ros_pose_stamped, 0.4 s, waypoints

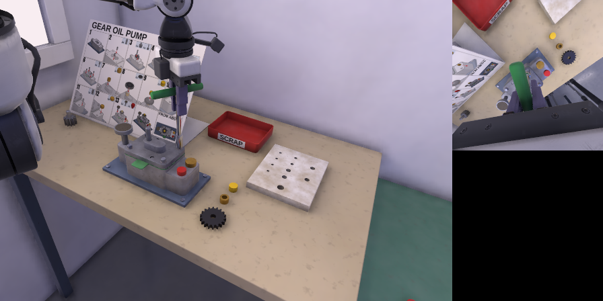R 623 19 194, 1 -2 -100, -47 -88 1, 16. Base. Camera 124 -336 517, 74 34 -58, 46 -88 7
pose: {position: {x: 0.6232, y: 0.0187, z: 0.1943}, orientation: {x: 0.970, y: -0.242, z: 0.006, w: 0.007}}
gripper: {position: 0.0158}
base: {forward: 0.0000, left: 0.0000, turn_left: 0.000}

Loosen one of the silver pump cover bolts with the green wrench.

pose: {position: {x: 0.6218, y: 0.0176, z: 0.1945}, orientation: {x: 0.976, y: -0.216, z: 0.011, w: 0.005}}
gripper: {position: 0.0003}
